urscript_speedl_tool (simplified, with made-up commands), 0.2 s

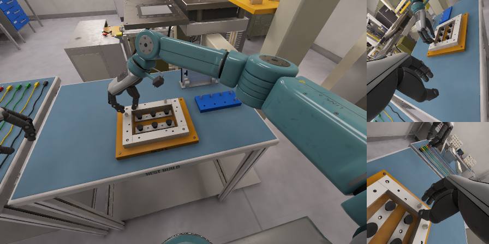R -189 360 368, -6 100 2, -97 -6 -22, 21, tips 14 28 124, 24 64 125, 6 66 125. L -397 310 197, 2 100 3, -52 4 -85, 29, tips 15 -25 124, 23 -69 125, 6 -69 126. Base. Head -14 50. Camera 446, 0 77 64, 100 0 0

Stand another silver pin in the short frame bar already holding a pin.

right: speedl(in_tool([-0.014, -0.218, -0.083, 0.05, -0.03, 0.33]), a=5)
right: rq_move(196)
right: set_thumb([0.005, 0.004, 0.001])
right: set_index([0.000, 0.000, 0.000])
right: set_middle([0.000, 0.000, 0.000])
left: speedl(in_tool([0.000, 0.000, 0.000, 0.00, 0.00, 0.00]), a=5)
left: rq_move(177)
left: set_thumb([0.000, 0.000, 0.000])
left: set_index([0.000, 0.000, 0.000])
left: set_middle([0.000, 0.000, 0.000])
set_base([0.000, 0.000, 0.00])
set_head([0.00, 0.00])
